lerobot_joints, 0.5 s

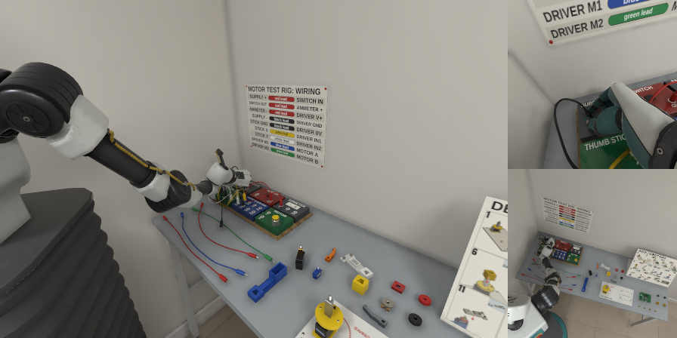R joints 22 23 45 -30 -25 123, 576 -538 63, 71 6 -70, 9 -100 0, 0, tips 17 37 124, 17 59 126, 7 45 62, -10 42 56, -22 42 51. Torso joints 452. Base. Camera -463 -476 580, 91 -11 -41, -15 -99 -7
{"j1.pos": 22.0, "j2.pos": 23.1, "j3.pos": 45.0, "j4.pos": -29.7, "j5.pos": -25.5, "j6.pos": 123.0, "grip.pos": 0, "thumb_x.pos": 16.8, "thumb_y.pos": 37.1, "thumb_z.pos": 124.5, "index_x.pos": 16.6, "index_y.pos": 58.8, "index_z.pos": 125.6, "middle_x.pos": 6.7, "middle_y.pos": 45.0, "middle_z.pos": 62.2, "ring_x.pos": -9.8, "ring_y.pos": 42.5, "ring_z.pos": 55.9, "little_x.pos": -22.2, "little_y.pos": 42.0, "little_z.pos": 50.6, "t1.pos": 452.0, "forward.pos": 0.0, "left.pos": 0.0, "turn_left.pos": 0.0}

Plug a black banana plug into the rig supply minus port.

{"j1.pos": 20.9, "j2.pos": 23.4, "j3.pos": 46.5, "j4.pos": -28.8, "j5.pos": -26.1, "j6.pos": 122.5, "grip.pos": 0, "thumb_x.pos": 17.1, "thumb_y.pos": 45.5, "thumb_z.pos": 122.1, "index_x.pos": 17.6, "index_y.pos": 50.0, "index_z.pos": 122.7, "middle_x.pos": 6.7, "middle_y.pos": 45.0, "middle_z.pos": 62.1, "ring_x.pos": -9.9, "ring_y.pos": 42.6, "ring_z.pos": 55.8, "little_x.pos": -21.8, "little_y.pos": 42.1, "little_z.pos": 50.5, "t1.pos": 452.0, "forward.pos": -0.1, "left.pos": 0.1, "turn_left.pos": 0.0}
